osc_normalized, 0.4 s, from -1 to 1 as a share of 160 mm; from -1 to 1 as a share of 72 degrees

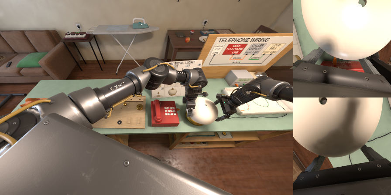R 606 -295 100, -4 19 -98, 98 21 0, 110. L 567 -114 100, 3 -19 -98, -98 -21 1, 110. Base. Head 22 53. Camera 120 26 704, 56 23 -80, 37 -93 0

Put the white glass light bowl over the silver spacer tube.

[0.001, 0.003, -0.042, 0.000, 0.000, 0.000, -0.99, -0.003, 0.009, -0.042, 0.000, 0.000, 0.000, -1.00, 0.000, 0.000, 0.000, 0.000, 0.000]
